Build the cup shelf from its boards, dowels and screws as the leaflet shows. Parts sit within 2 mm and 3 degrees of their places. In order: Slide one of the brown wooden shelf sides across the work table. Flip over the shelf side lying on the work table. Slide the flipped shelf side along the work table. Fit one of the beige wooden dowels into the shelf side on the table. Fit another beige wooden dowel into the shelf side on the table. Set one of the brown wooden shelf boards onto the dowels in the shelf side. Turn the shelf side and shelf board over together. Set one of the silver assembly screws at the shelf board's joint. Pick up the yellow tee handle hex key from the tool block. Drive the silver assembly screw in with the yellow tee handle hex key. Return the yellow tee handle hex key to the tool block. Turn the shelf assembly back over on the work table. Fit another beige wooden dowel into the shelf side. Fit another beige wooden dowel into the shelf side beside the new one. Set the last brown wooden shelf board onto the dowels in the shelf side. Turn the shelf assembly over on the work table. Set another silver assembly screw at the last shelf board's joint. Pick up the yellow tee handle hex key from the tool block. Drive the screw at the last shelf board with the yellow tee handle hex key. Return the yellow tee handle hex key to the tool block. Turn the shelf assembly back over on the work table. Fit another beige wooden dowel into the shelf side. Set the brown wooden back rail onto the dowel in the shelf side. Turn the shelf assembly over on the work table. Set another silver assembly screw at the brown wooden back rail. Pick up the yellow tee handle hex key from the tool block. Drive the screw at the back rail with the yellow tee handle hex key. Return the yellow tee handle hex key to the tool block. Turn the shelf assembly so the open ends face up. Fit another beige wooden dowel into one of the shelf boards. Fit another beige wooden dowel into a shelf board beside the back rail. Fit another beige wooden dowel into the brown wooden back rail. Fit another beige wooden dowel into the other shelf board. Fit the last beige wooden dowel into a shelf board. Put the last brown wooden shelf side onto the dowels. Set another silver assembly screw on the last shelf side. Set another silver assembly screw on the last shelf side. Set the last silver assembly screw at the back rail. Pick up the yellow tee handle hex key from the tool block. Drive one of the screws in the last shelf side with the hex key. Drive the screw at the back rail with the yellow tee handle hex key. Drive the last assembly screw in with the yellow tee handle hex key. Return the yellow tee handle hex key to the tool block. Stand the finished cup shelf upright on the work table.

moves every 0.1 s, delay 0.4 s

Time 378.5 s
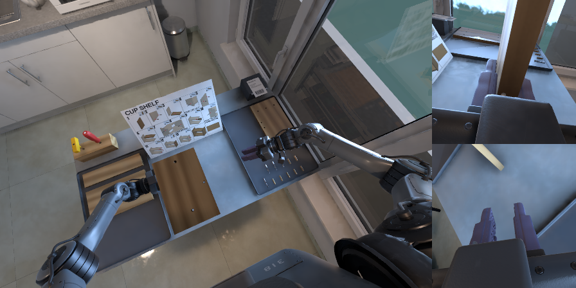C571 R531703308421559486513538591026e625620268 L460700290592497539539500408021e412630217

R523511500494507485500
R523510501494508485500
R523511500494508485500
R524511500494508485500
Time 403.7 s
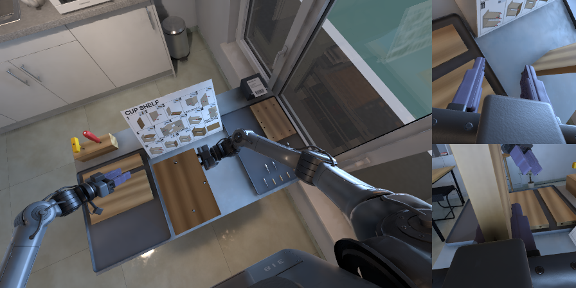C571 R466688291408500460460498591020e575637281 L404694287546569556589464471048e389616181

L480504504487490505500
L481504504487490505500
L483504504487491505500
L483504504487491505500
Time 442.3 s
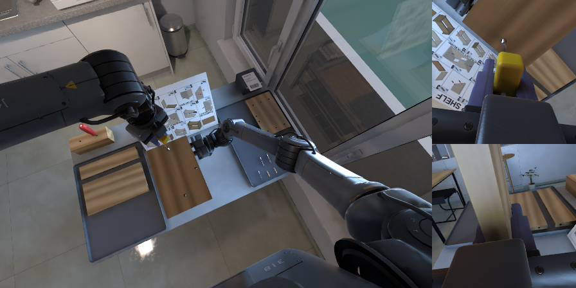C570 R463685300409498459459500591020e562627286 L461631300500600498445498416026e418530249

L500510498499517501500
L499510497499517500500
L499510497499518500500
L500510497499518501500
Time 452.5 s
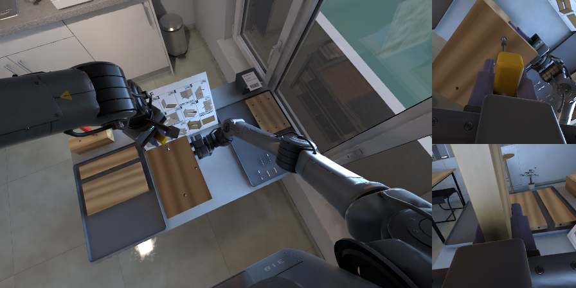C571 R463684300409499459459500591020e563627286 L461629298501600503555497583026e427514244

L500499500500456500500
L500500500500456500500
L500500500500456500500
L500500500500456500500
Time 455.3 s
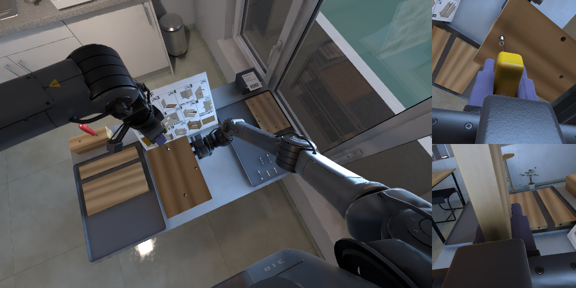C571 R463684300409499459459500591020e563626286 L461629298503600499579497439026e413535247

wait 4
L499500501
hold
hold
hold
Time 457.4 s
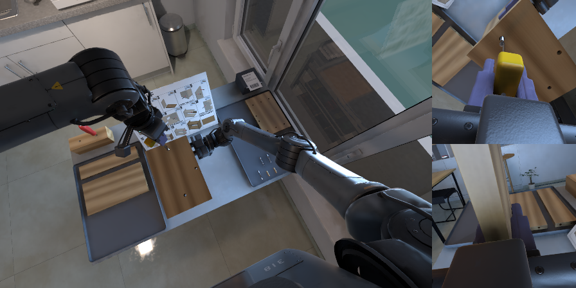C571 R463684300409499459459500591020e563627286 L461630298503600499587497451026e413535248

hold
hold
L500500500
hold
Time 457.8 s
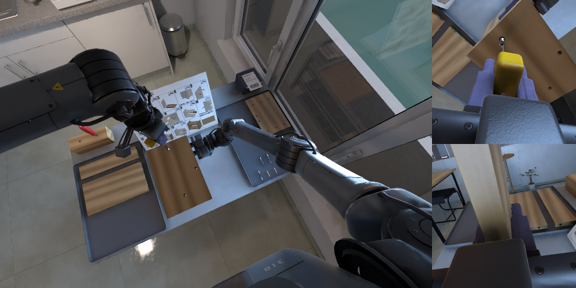C571 R463684300409499460460500591020e563627286 L461630298503600499587497451026e413535248

hold
hold
hold
hold
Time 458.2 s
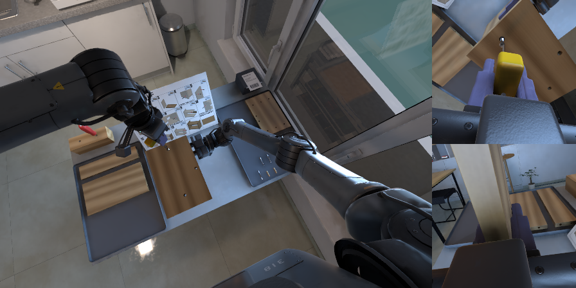C571 R463684300409498459459500591020e563627286 L461630299503600499587497451026e413535248

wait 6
L500501500
L500502500
L500502500500502500500
L500502500500505500500
L500502500500507500500
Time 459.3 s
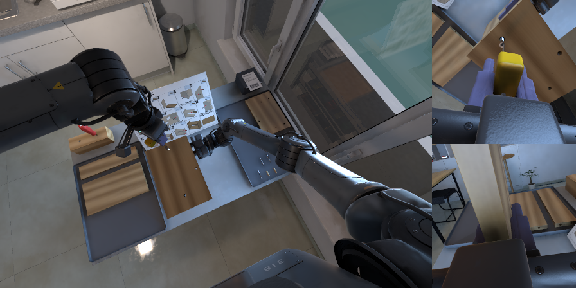C571 R463684300409498459459500591020e563627286 L461630299503600499587497451026e413535248

L500501499500508500500
L500502499500508500500
L500502500500508500500
L500501500500508500500
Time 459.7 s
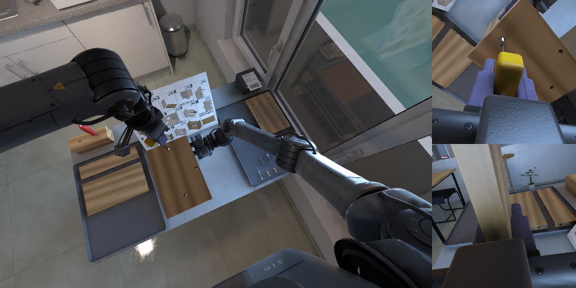C571 R463684300409498460460500591020e563627286 L461630299503600499584497446026e413535248

R499501500500500499500 L500501499500508500500
L500502499500508500500
L500502499500508500500
L500501500499508500500
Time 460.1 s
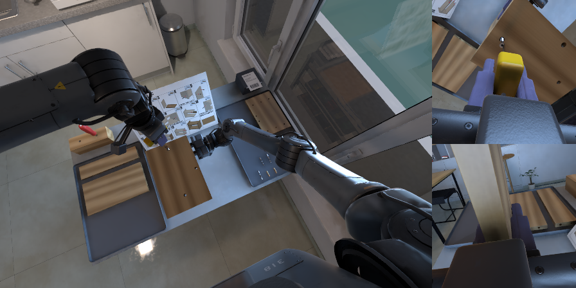C571 R463684300409498460460500591020e563627286 L461630299502600499577497437026e414535248

L500501500499508500500
L499502500500508500500
L500502500500508500500
L500501499500508500500
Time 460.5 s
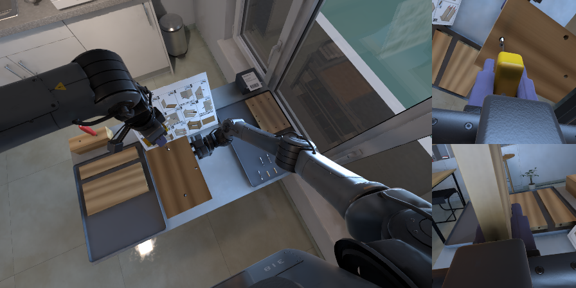C571 R463684300409498459459500591020e562626286 L461630298502600499569498428026e414534248

L499501499500508500500
L499502500500508500500
L500502500500508500500
L500501499500508500500
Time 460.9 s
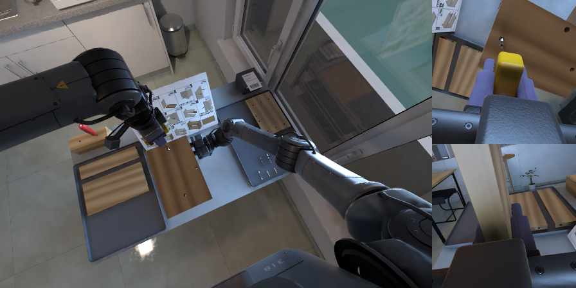C571 R463684300409498459459500591020e562626286 L461630299502600498560497420026e415534248

L500501499500508500500
L499502499500508500500
L499502499500508500500
L500501500499508500500
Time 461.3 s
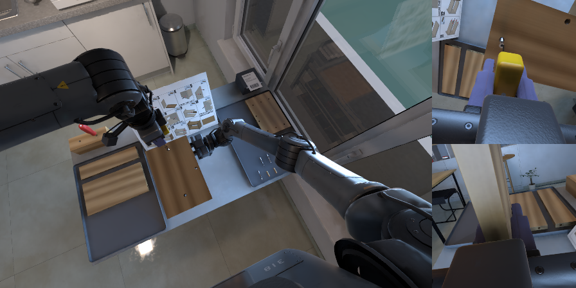C571 R463684300409498459459500591020e562626286 L461630299502600498549497413026e415533248

L500501500499508500500
L499501499500508500500
L499502499500508500500
L501501499500508501500
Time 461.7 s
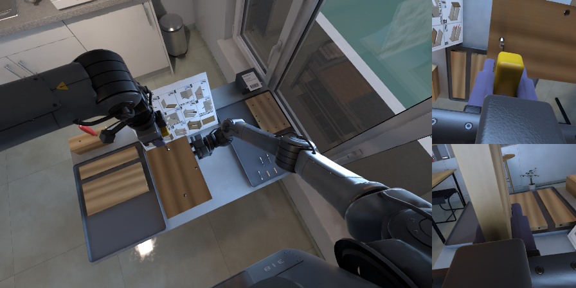C571 R463684300409498459459500591020e562626286 L461630298502600498538497408026e415532248

L500501499500508501500
L499501500499508500500
L500502500499507500500
L500502499500507500500
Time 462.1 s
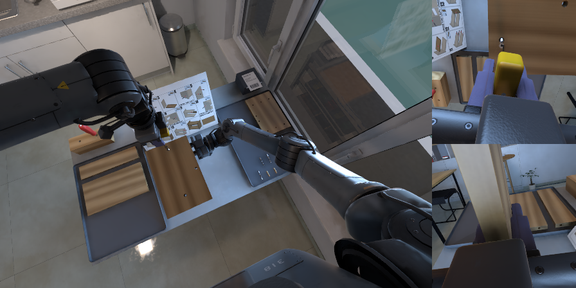C571 R463684300409498459459500591020e562626286 L461630299502600498527497404026e415532248

L500501499500508500500
L499502499500508500500
L500502500500508500500
L500501500499508500500
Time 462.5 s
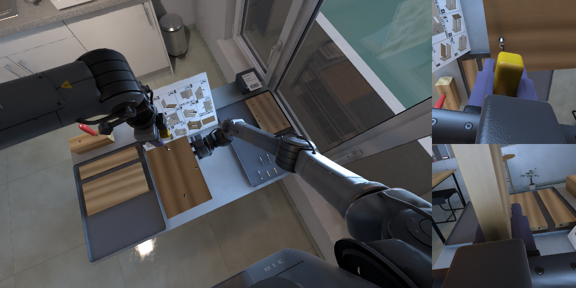C571 R463684300409498459459500591020e562626286 L461630299501600497515497401026e417531248

L500501500499508500500
L499501500500508500500
L499502500500508500500
L499501499500508500500
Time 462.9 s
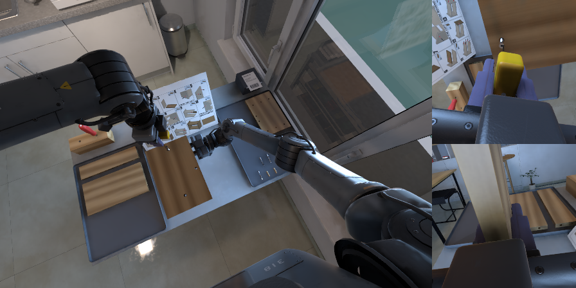C571 R463684300409498459459500591020e562626286 L461630299501600497503497400026e417530248

L500501499500508501500
L501501499500508501500
L499501499500508500500
L500502499500508500500
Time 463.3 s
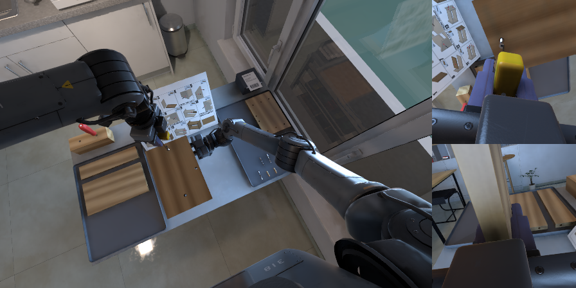C571 R463684300409498459459500591020e562626286 L461630299501600497490497401026e417530248

L500502500499507500500
L499501500499508500500
L499501499500508500500
L500501499500508500500
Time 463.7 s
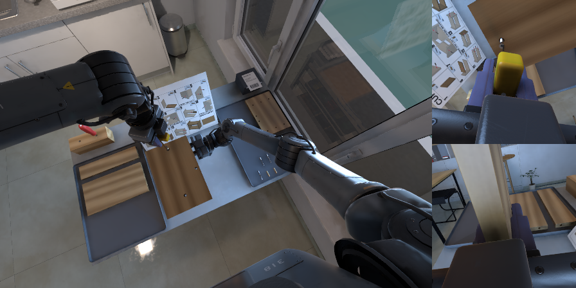C571 R463684300409498459459500591020e562626286 L461630298500600498478498402026e418529248

L501502500499508501500
L500502500499508501500
L500501499500508500500
L500501499500508500500
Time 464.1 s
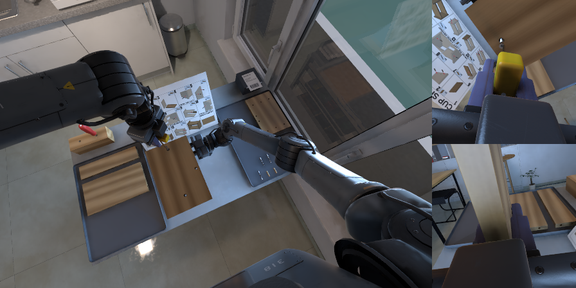C571 R463684300409498459459500591020e562626286 L461630299500600497466498406026e418528248

L499501499500507500500
L499501499500507500500
L499501499500508500500
L500502500499508500500
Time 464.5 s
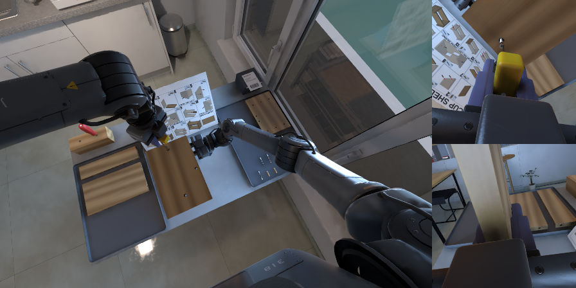C571 R463684300409498459459500591020e562626286 L461630299499600497455497411026e419527248

L500501500499508500500
L499501499500508500500
L499502500500508500500
L499502500500508500500
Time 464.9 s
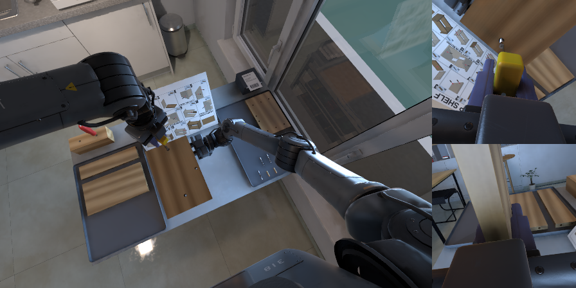C571 R463684300409498459459500591020e562626286 L461630298499600498445497417026e419527248

L500501499500508501500
L500501499500508501500
L499501501499507500500
L500502501499507500500
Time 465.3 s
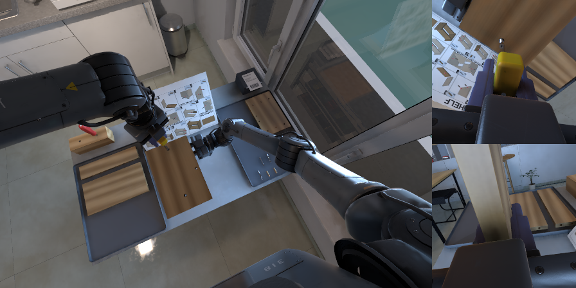C571 R463684300409498459459500591020e562626286 L461630299499600498435497424026e420526248

L501501499500508501500
L500501499500508500500
L500501500500508500500
L499501500500508500500
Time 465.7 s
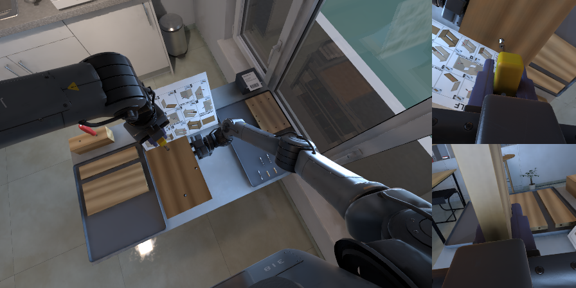C571 R463684300409498459459500591020e562626286 L461630299498600497426497432026e421525248

L499501499500508500500
L499502500500508500500
L500501500500508501500
L501502499500508501500
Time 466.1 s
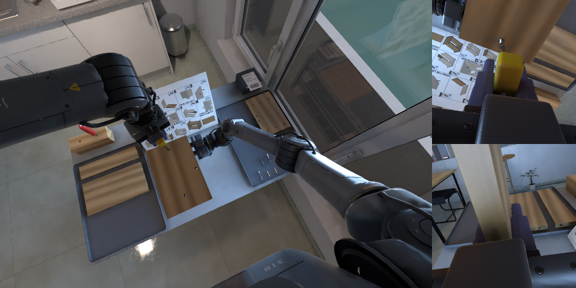C571 R463684300409498459459500591020e562626286 L461630299498600498419497442026e421524248

L500501499500508500500
L499501501499507500500
L499502501499507500500
L499501500500508500500
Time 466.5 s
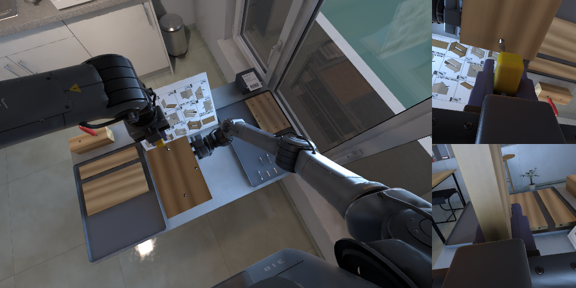C571 R463684300409498459459500591020e562626286 L461630299497600498412497453026e422524248

L500501499500508500500
L499501500500506500500
L499501500500504500500
L499501500500503500500
